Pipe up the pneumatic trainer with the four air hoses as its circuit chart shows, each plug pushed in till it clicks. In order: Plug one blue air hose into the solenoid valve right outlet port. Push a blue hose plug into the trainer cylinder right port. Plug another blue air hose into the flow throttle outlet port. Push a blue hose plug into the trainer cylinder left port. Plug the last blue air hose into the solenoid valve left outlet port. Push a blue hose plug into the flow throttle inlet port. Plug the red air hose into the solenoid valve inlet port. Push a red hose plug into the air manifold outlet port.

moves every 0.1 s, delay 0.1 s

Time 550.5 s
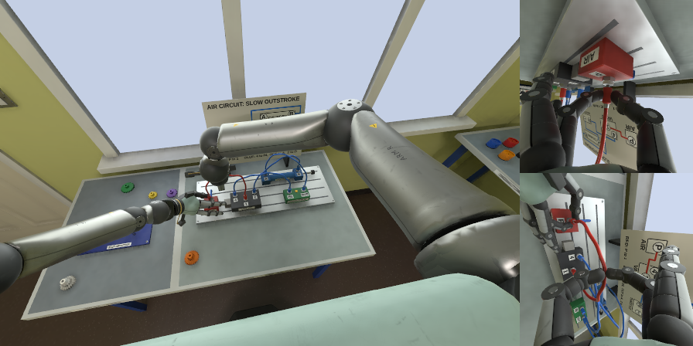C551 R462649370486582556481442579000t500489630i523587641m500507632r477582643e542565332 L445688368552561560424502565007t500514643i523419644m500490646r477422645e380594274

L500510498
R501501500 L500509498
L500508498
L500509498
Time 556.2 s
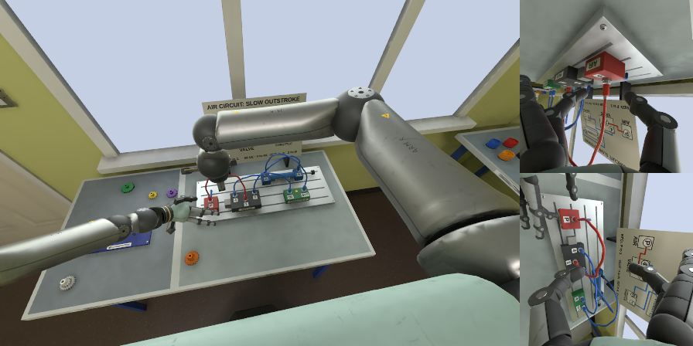C551 R466635361485582555476443578072t500455643i523603629m500544645r477603629e548556334 L437684357550562560422502562062t500540645i523398629m500461647r477400632e370587264

R536490484499490497500t500489501m500510501e534474502 L487484480499495501500t500513500m500488500
R540494485499490497500t500489500m500511501e539479501 L487484479499495501500t500513500m500489500
R539496486499490498500t500489499m500511500 L487483479499496502500t500512499m500489499
R539498487499490498500t500489500m500511500 L488484478498496502500t500513499m500489499
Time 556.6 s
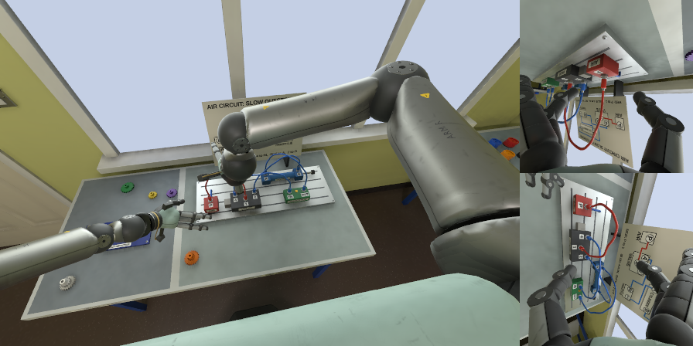C551 R480631354480583552462444574098t500441645i523603629m500557647r477603629e565548334 L430678349543564563417501556090t500554645i523398629m500446647r477400632e363581255

R539499488500491497500t500489500m500511500e543497494 L488484479498495501500t500512500m500488500
R539500487501491495500t500488500m500511500 L488484479499495501500t500513500m500488500
R538501487501490494500t500492500m500508500 L488484478499495501500t500512500m500489500
R538504488501490494500t500495500 L489485476499494501500t500508500
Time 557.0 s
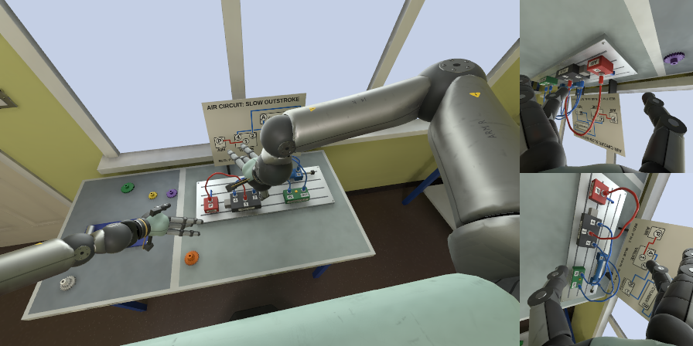C551 R496631349477584550449446567126t500428645i523603629m500572647r477603629e582547330 L424671340538567564414500550120t500569645i523398629m500431647r477400632e357575245

R539506489501490494500 L490485475499493501500t500505500
R539508489501491494500 L491487475499492500500m500499500
R539510489501491494500 L491487476499492500500
R538512489501491495500 L490487475499493501500
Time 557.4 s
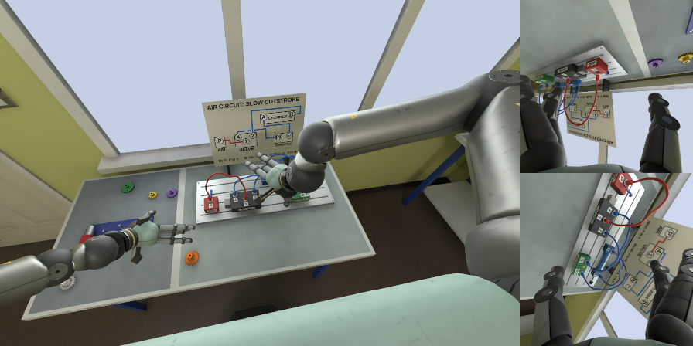C551 R513634344478585548435451558126t500425645i523603629m500574647r477603629e600550322 L419666329530568567409500540126t500576645i523398629m500426647r477400632e354569235

R537514490502491495500 L490487474498493501500
R536516491502491494500 L491487474498493500500
R536516492501491494500 L493489477499493500500
R535517493501491495500 L495492482499495501500
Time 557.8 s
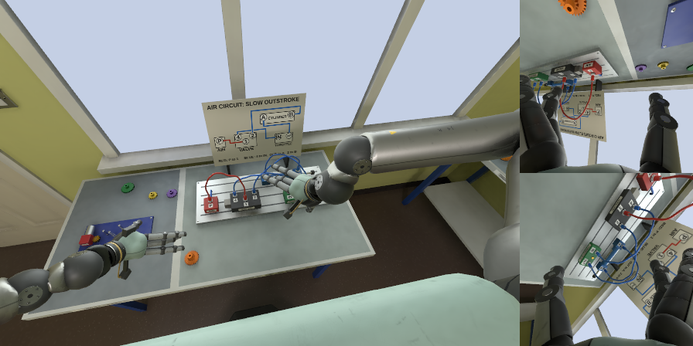C551 R528641340479586547424456547126t500424645i523603629m500574647r477603629e617555309 L414660319522570568405501530126t500576645i523398629m500426647r477400632e353563226

R532517494501492496500 L498495488500497501500
R525514496501494497500 L499497494
R516509497501496498500
R507504499
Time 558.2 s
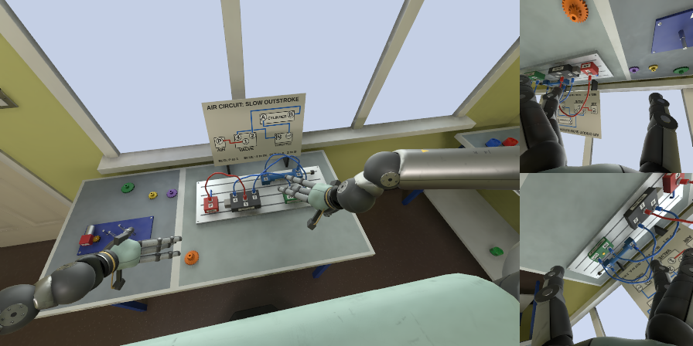C551 R540647339479587545417459539126t500424645i523603629m500574647r477603629e627557296 L412658315518571568404500526126t500576645i523398629m500426647r477400632e352562224

hold
hold
hold
hold
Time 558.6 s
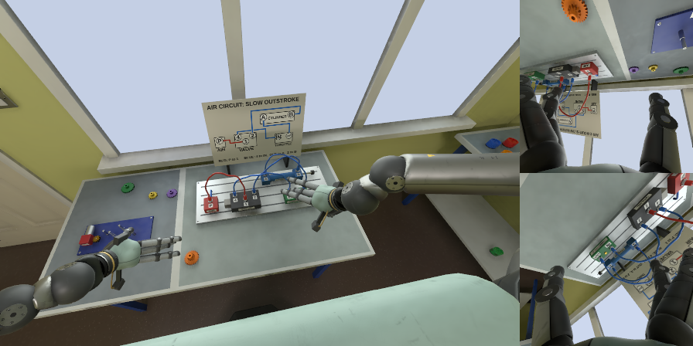C551 R541648338479587545417460538126t500424645i523603629m500574647r477603629e627557295 L413659315519570568404500527126t500576645i523398629m500426647r477400632e353562224

hold
R500500498
hold
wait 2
L502502504500501500500t500497500m500503500r500497497
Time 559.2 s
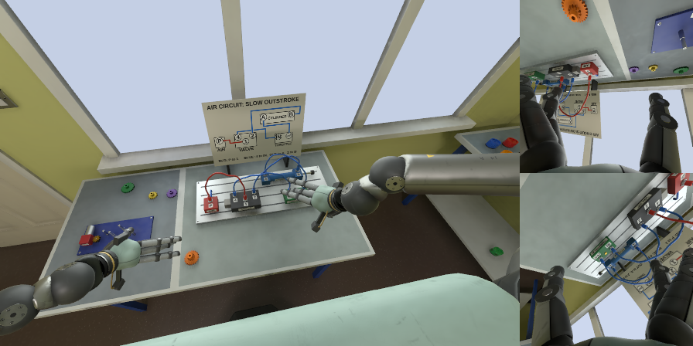C551 R541648338479587545417460538126t500424645i523603629m500574647r477603629e627557296 L413659315519571568404500527126t500576645i523398629m500426647r477400632e352562224

L504506510500503499500t500493500m500507500
L506509516501505499500t500491500m500509500
L508510519501506500500t500490500m500510500r500497497
L509511521501506500500t500490500m500510500
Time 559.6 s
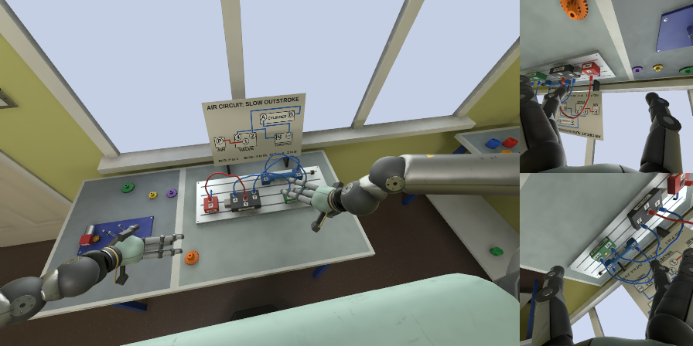C551 R541648338479587545417460538126t500424645i523603629m500574647r477603629e627557296 L414662320523570568405500532116t500568646i523398629m500434647r477401632e353566230

L509511521501506500500t500492500m500510500
L509511521501507500500t500494499m500511499
L509511520501507499500t500494499m500511500
L509511520501506499500t500494499m500511500e505511523
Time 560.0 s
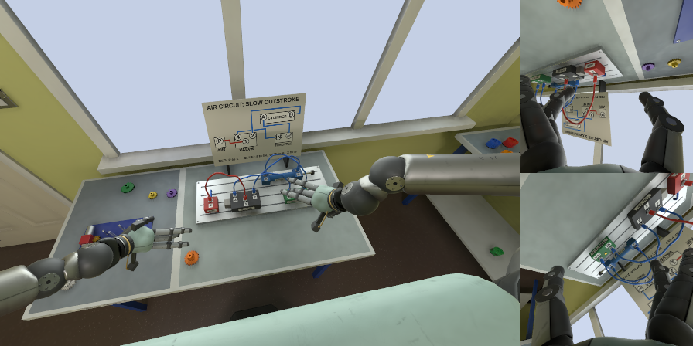C551 R541648338479587545417460538126t500424645i523603629m500574647r477603629e627557295 L419667330530569566409500541094t500559645i523398629m500448646r477401633e355572238

L510512520501506500500t500493499m500511500
L510511520501506500500t500492500m500512500
L511511519501507500500t500491500m500512500
L512511518501506500500t500491500m500512500
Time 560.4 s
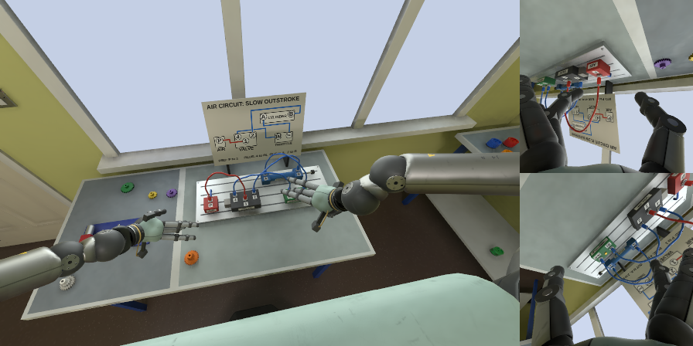C551 R541648338479587545417460538126t500424645i523603629m500574647r477603629e627557295 L423672339536568564413500549073t500551645i523398629m500461647r477401633e358576247

L512511518501505499500t500491500m500512500
L512511518501505499500t500491500m500511500
L513511518501504500500t500491500m500505500
L513511518501504500500t500490500m500504500
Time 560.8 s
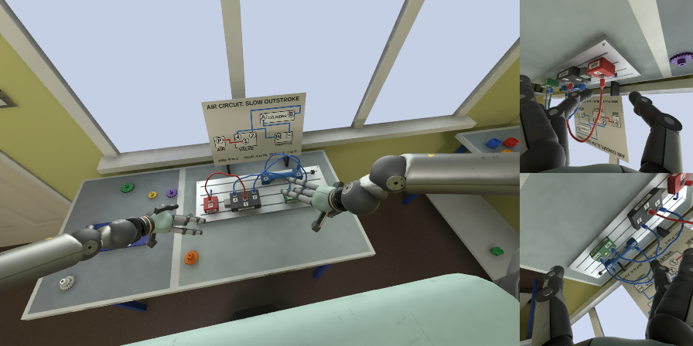C551 R541648338479587545417460538126t500424645i523603629m500574647r477603629e627557295 L428677347542566562417500556049t500541645i523398629m500475647r477401633e362581256

L513511518501504499500t500489500
L514510518501503499500t500488500
L514511517501503500500t500498500m500505499
L514511517501504500500t500489497i500504503m500519494r500498499
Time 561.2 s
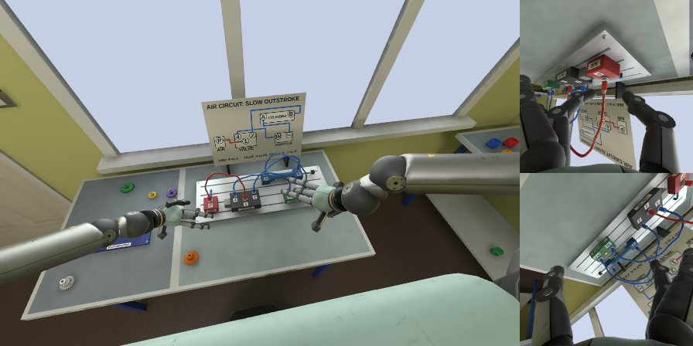C551 R541648338479587545417460538126t500424645i523603629m500574647r477603629e627557295 L434682355546565560420500560035t500530645i523398629m500477647r477401633e368587263

L514510517501504499500t500498500i500499500m500499500r500496497e517509521
L511508513t500496500i500499499m500495501
L507505508500502500500
L504502503m500496501
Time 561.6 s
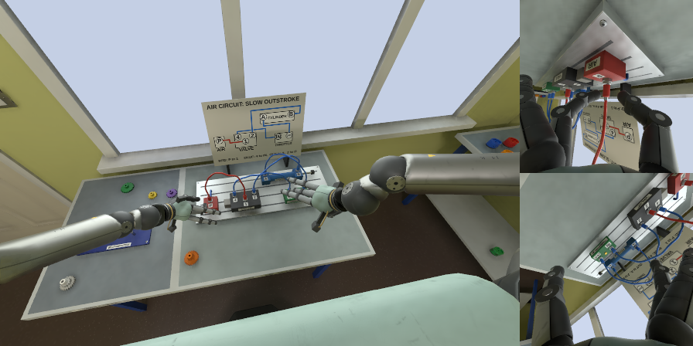C551 R541648338479587545417460538126t500424645i523603629m500574647r477603629e627557295 L440687362549564559423500564028t500526645i523398630m500480646r477399630e374590270

Lr500498498
Lt500499500
hold
hold
hold
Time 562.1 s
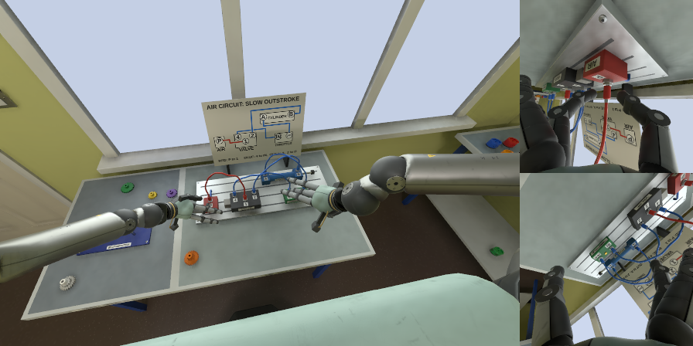C551 R541648338479587545417460538126t500424645i523603629m500574647r477603629e627557295 L440687362550564558424500565029t500524645i523398629m500478646r477399631e374590270

hold
L499500499
hold
hold
L500499499
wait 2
L501499501
L503500503
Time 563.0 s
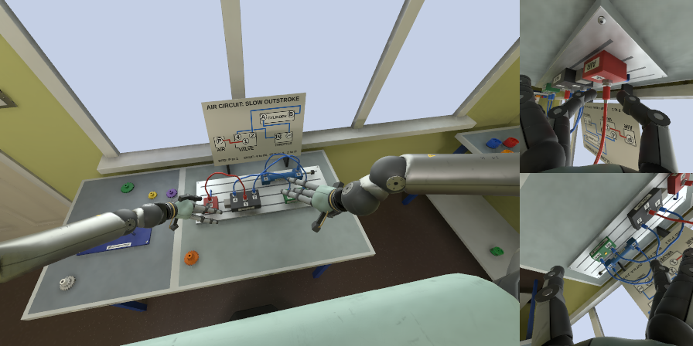C551 R541648338479587545417460538126t500424645i523603629m500574647r477603629e627557295 L440687362550564558424500565029t500524645i523398629m500478646r477399631e375590271

L505500506
L507501507
L507501508
L507502507
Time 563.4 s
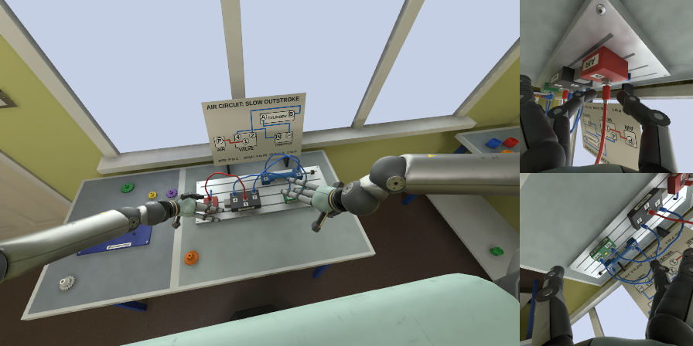C551 R541648338479587545417460538126t500424645i523603629m500574647r477603629e627557295 L442688365550564558424500565029t500524645i523398629m500478646r477399631e377592273

L505501506
L503500503
L501499501
hold
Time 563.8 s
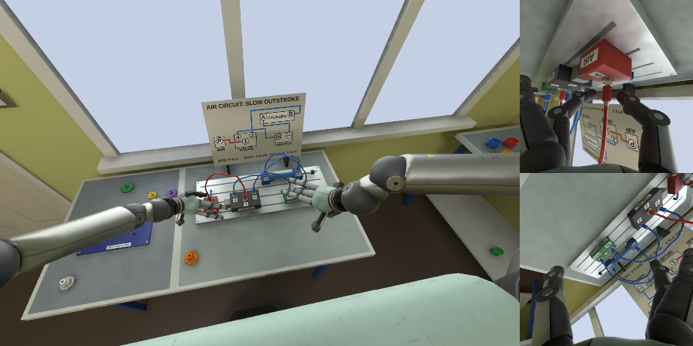C551 R541648338479587545417460538126t500424645i523603629m500574647r477603629e627557295 L444688368550564558424501565029t500524645i523398629m500478646r477399631e379592275

L500499499
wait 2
Lt500497500m500503500r500498498
Lt500496500m500504500
Lt500496500m500504500
Lt500496500m500504500
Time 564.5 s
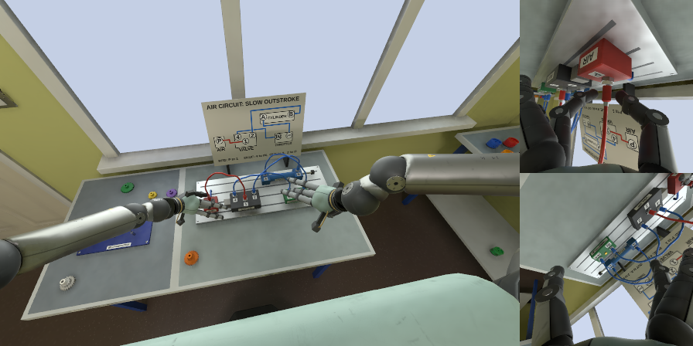C551 R541648338479587545417460538126t500424645i523603629m500574647r477603629e627557295 L444688368550564558424500565022t500521645i523398629m500482646r477400631e379592275

Lt500496500m500504500
Lt500496500m500504500
Lt500496500m500504500
Lt500496500m500504500
Lt500496500m500504500
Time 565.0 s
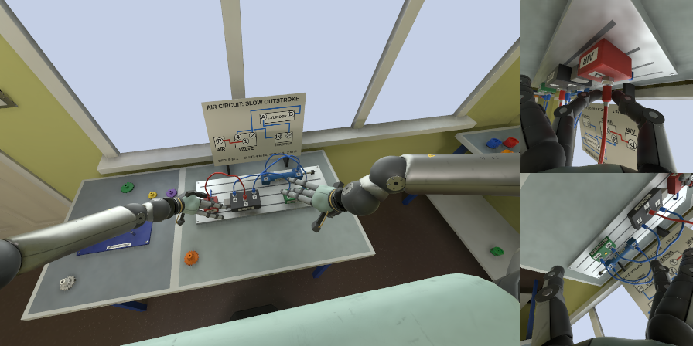C551 R541648338479587545417460538126t500424645i523603629m500574647r477603629e627557295 L444688368550564558424500565011t500516645i523398629m500487647r477400631e379592275

Lt500501500m500501500
Lt500490496i500502502m500517492r500499499
Lt500480490i500505504m500531482r500502502
Lt500472484i500506505m500540472r500505504
L500499499i500506505m500538474r500507505
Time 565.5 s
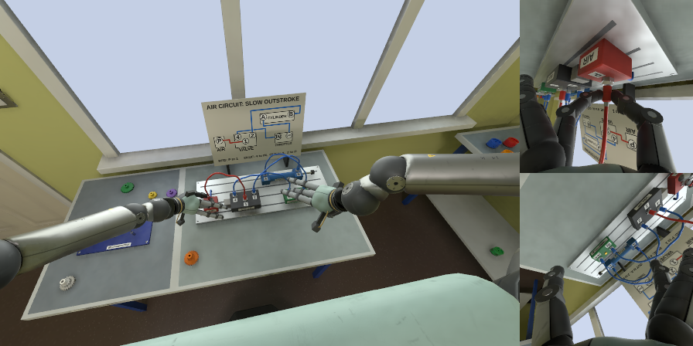C551 R541648338479587545417460538126t500424645i523603629m500574647r477603629e627557295 L444689368550564558424500565007t500514644i523402633m500489646r477402634e379592275

Li500506505m500539473r500507505
Li500507505r500507505
Li500507504r500507504
Li500507504r500506504
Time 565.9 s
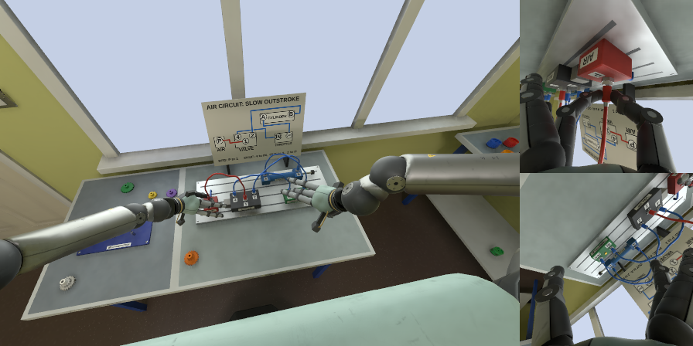C551 R541648338479587545417460538126t500424645i523603629m500574647r477603629e627557295 L445689368550564558424500565007t500514643i523410639m500489646r477411640e379593275

Li500507504r500505503
Li500507504r500505503
Li500507504r500503501
Li500506503
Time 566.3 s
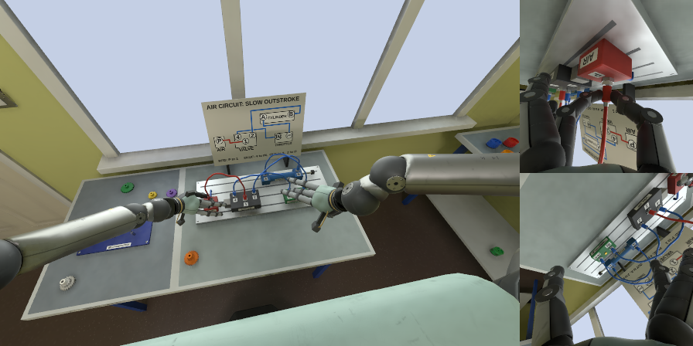C551 R541648338479587545417460538126t500424645i523603629m500574647r477603629e627557295 L445689368550564558424500565007t500514643i523418643m500489646r477417643e379593275

Lr500502501
Li500503501r500504502
hold
hold
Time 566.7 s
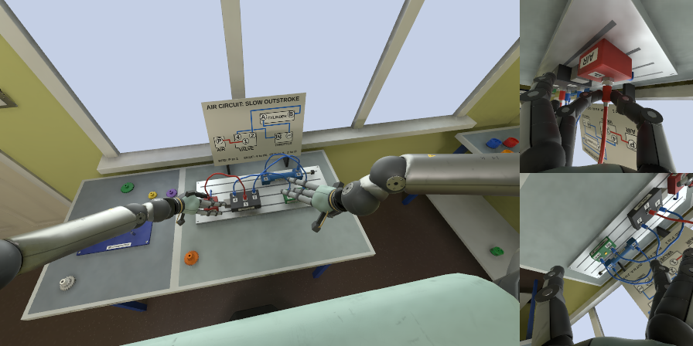C551 R541648338479587545417460538126t500424645i523603629m500574647r477603629e627557295 L445689368550564558424500565007t500514643i523423645m500489646r477421645e379593275

L500501498
L499502498
L499504498
L499506498
L499508498
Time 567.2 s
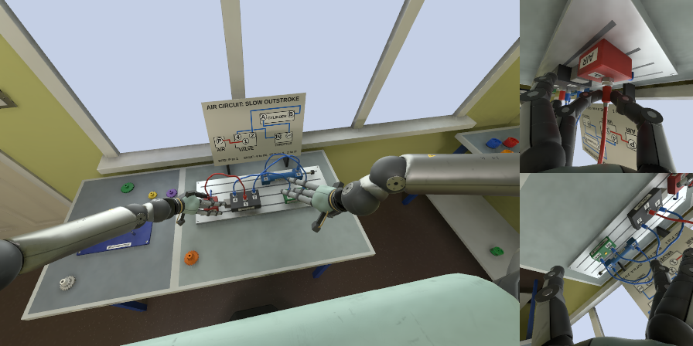C551 R541648338479586546417460538126t500424645i523603629m500574647r477603629e627557295 L444689368550564558424500565007t500513643i523423645m500489646r477421645e379593275

L499509497
L499509497
L499510497
hold
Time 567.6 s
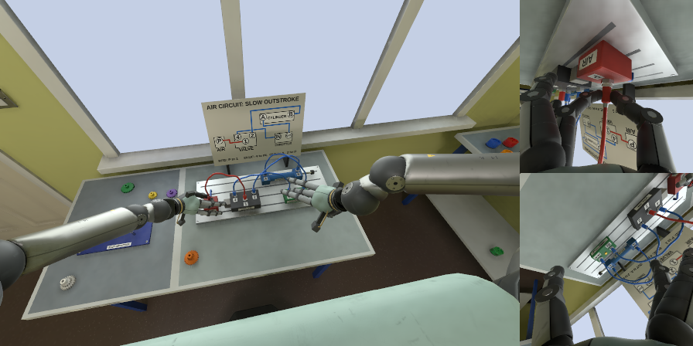C551 R541648338479586546417460538126t500424645i523603629m500574647r477603629e627557296 L444689369550563559424500565007t500513643i523423645m500489645r477421645e380594276

L499510496
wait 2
L499507497
L499504497
L500502497
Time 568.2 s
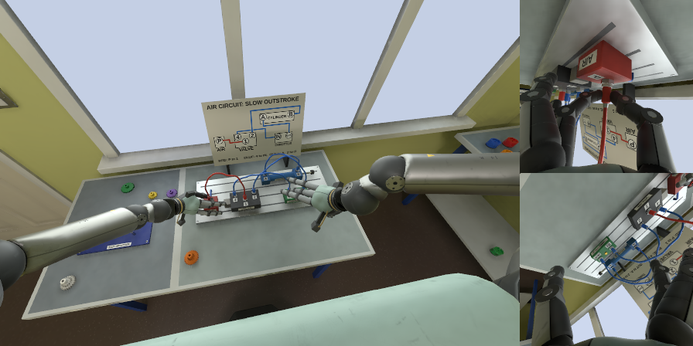C551 R541648338479587545417460538126t500424645i523603629m500574647r477603629e627557296 L444689369550563559424500565007t500513643i523423645m500489645r477421645e380594276

L500500497
L500499498
L500498498
hold
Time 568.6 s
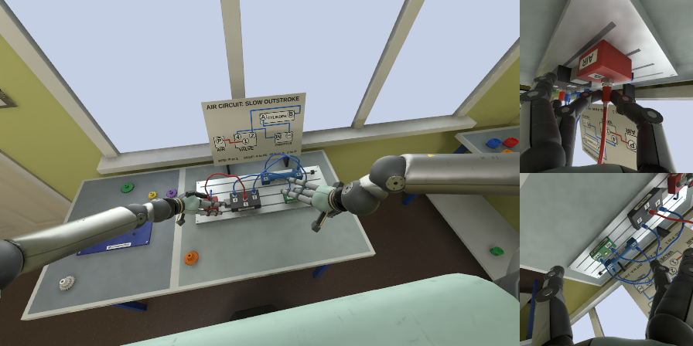C551 R541648338479587545417460538126t500424645i523603629m500574647r477603629e627557295 L445689368550564558424501565007t500513643i523423645m500489646r477421645e379593275

L500498498
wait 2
L500499498t500486494m500522489
L499500498t500501500m500501500
Lm500499500
hold
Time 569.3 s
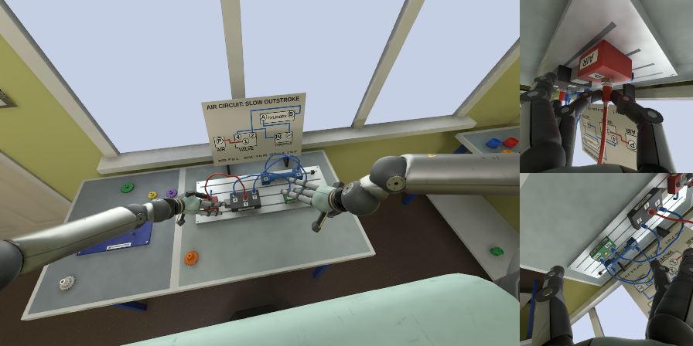C551 R541648338479587545417460538126t500424645i523603629m500574647r477603629e627557295 L444689368550564558424500565010t500515644i523423645m500488646r477421645e379593275

Lt500500499m500500499
L500500499
Lt500505500i500498499m500496500r500498499
Lt500509501i500488494m500491500r500488493
Lt500510501i500483491m500491500r500486492
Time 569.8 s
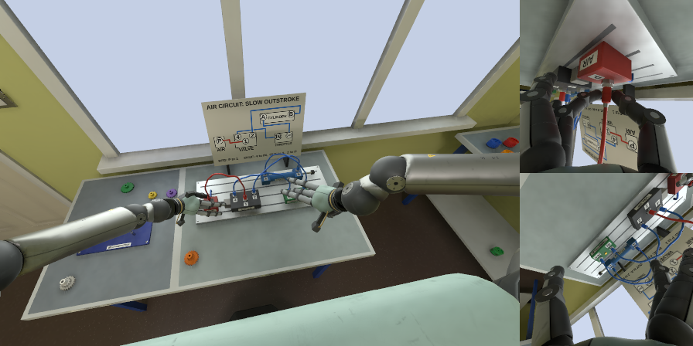C551 R541648338479587545417460538126t500424645i523603629m500574647r477603629e627557295 L444689368550564558424500565019t500519644i523419644m500483646r477418643e379593275

Lt500506501i500484490r500485490
Lt500502501i500488491m500498501r500487491
Li500491493r500490492
L499498498t500503500i500493495m500497500r500494495
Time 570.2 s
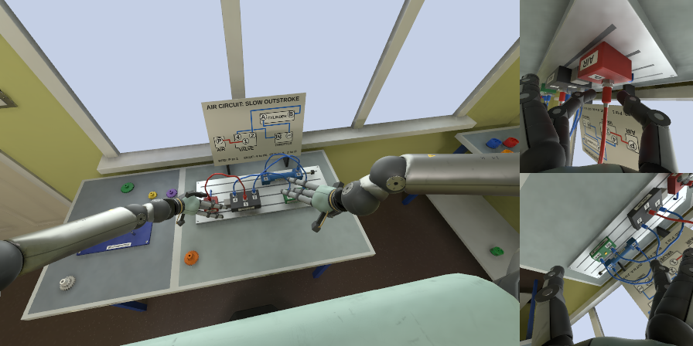C551 R541648338479587545417460538126t500424645i523603629m500574647r477603629e627557295 L444689368550564558424500565030t500525645i523401632m500477647r477400631e379593275

L495496493t500506500m500493500r500498498
L490494486t500510500i500499499m500490500r500496496
L483490480500499500500t500511500m500489500r500496496
L479487476500498500500t500512500i500498498m500489500
